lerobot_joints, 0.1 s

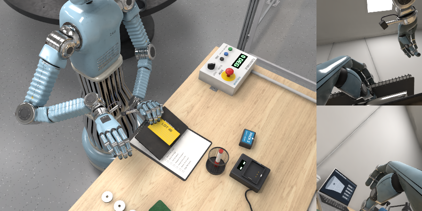R joints 2 56 -7 135 154 67 -108, 519 -370 203, 64 -30 -71, 64 -30 71, 71, tips 16 46 128, 24 133 127, 6 133 127, -11 133 122, -27 136 107. L joints 22 10 -64 77 57 62 -34, 467 -137 55, 83 -52 -21, -25 -1 -97, 9, tips 15 -76 126, 25 -101 127, 7 -102 126, -11 -102 123, -28 -101 107. Torso joints 425. Camera 932 -711 1189, -35 47 -81, 81 59 -1
{"right_j1.pos": 2.1, "right_j2.pos": 55.7, "right_j3.pos": -6.5, "right_j4.pos": 134.5, "right_j5.pos": 153.7, "right_j6.pos": 66.8, "right_j7.pos": -108.3, "right_grip.pos": 65, "right_thumb_x.pos": 16.4, "right_thumb_y.pos": 45.6, "right_thumb_z.pos": 127.7, "right_index_x.pos": 24.4, "right_index_y.pos": 132.6, "right_index_z.pos": 127.3, "right_middle_x.pos": 6.4, "right_middle_y.pos": 132.7, "right_middle_z.pos": 127.0, "right_ring_x.pos": -11.1, "right_ring_y.pos": 133.2, "right_ring_z.pos": 122.2, "right_little_x.pos": -27.1, "right_little_y.pos": 135.6, "right_little_z.pos": 106.7, "left_j1.pos": 22.3, "left_j2.pos": 10.1, "left_j3.pos": -64.5, "left_j4.pos": 76.7, "left_j5.pos": 56.8, "left_j6.pos": 62.3, "left_j7.pos": -34.3, "left_grip.pos": 8, "left_thumb_x.pos": 15.4, "left_thumb_y.pos": -75.8, "left_thumb_z.pos": 126.4, "left_index_x.pos": 24.6, "left_index_y.pos": -100.5, "left_index_z.pos": 126.8, "left_middle_x.pos": 6.8, "left_middle_y.pos": -102.1, "left_middle_z.pos": 126.2, "left_ring_x.pos": -11.0, "left_ring_y.pos": -102.3, "left_ring_z.pos": 122.8, "left_little_x.pos": -27.5, "left_little_y.pos": -100.8, "left_little_z.pos": 106.8, "t1.pos": 424.9}

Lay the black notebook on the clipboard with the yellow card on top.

{"right_j1.pos": 2.1, "right_j2.pos": 55.7, "right_j3.pos": -6.5, "right_j4.pos": 134.5, "right_j5.pos": 153.7, "right_j6.pos": 66.8, "right_j7.pos": -108.3, "right_grip.pos": 65, "right_thumb_x.pos": 16.3, "right_thumb_y.pos": 46.2, "right_thumb_z.pos": 127.6, "right_index_x.pos": 24.4, "right_index_y.pos": 132.8, "right_index_z.pos": 127.3, "right_middle_x.pos": 6.5, "right_middle_y.pos": 132.9, "right_middle_z.pos": 127.0, "right_ring_x.pos": -11.1, "right_ring_y.pos": 133.8, "right_ring_z.pos": 122.3, "right_little_x.pos": -27.1, "right_little_y.pos": 135.7, "right_little_z.pos": 106.6, "left_j1.pos": 20.6, "left_j2.pos": 11.7, "left_j3.pos": -61.8, "left_j4.pos": 82.9, "left_j5.pos": 61.9, "left_j6.pos": 53.3, "left_j7.pos": -39.2, "left_grip.pos": 9, "left_thumb_x.pos": 16.6, "left_thumb_y.pos": -75.3, "left_thumb_z.pos": 126.4, "left_index_x.pos": 24.7, "left_index_y.pos": -104.2, "left_index_z.pos": 127.8, "left_middle_x.pos": 6.8, "left_middle_y.pos": -104.2, "left_middle_z.pos": 126.8, "left_ring_x.pos": -11.0, "left_ring_y.pos": -102.7, "left_ring_z.pos": 122.8, "left_little_x.pos": -27.5, "left_little_y.pos": -102.8, "left_little_z.pos": 106.8, "t1.pos": 424.9}
